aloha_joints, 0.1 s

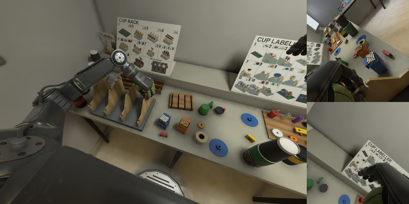R joints 92 47 -46 106 -109 111 -134, 476 -241 432, 0 0 -100, 100 0 0, 96, tips 15 -12 123, 21 106 124, 4 106 125, -13 107 122, -28 104 102. L joints 48 50 -43 94 101 -80 -66, 457 198 141, 8 -11 -99, 11 99 -10, 1, tips 17 -40 122, 25 -57 124, 4 -55 123, -12 -54 122, -27 -56 109. Torso joints 425. Base. Head 20 52. Camera 94 26 607, 58 21 -79, 34 -94 0
[0.838, 0.869, -0.756, 1.645, 1.769, -1.394, -1.152, 0.01, 0.017, -0.040, 0.122, 0.025, -0.057, 0.124, 0.004, -0.055, 0.123, -0.012, -0.054, 0.122, -0.027, -0.056, 0.109, 1.607, 0.819, -0.802, 1.846, -1.902, 1.945, -2.336, 1.00, 0.015, -0.012, 0.123, 0.021, 0.106, 0.124, 0.004, 0.106, 0.125, -0.013, 0.107, 0.122, -0.028, 0.104, 0.102, 0.425, 0.000, 0.000, 0.000, 0.351, 0.908]

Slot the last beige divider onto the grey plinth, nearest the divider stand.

[0.836, 0.869, -0.758, 1.644, 1.768, -1.394, -1.155, 0.07, 0.016, -0.037, 0.122, 0.024, -0.061, 0.125, 0.004, -0.060, 0.123, -0.012, -0.059, 0.122, -0.027, -0.061, 0.109, 1.608, 0.819, -0.802, 1.846, -1.902, 1.946, -2.336, 1.00, 0.015, -0.012, 0.123, 0.021, 0.106, 0.124, 0.004, 0.106, 0.125, -0.013, 0.107, 0.122, -0.028, 0.104, 0.102, 0.425, 0.000, 0.000, 0.000, 0.349, 0.907]
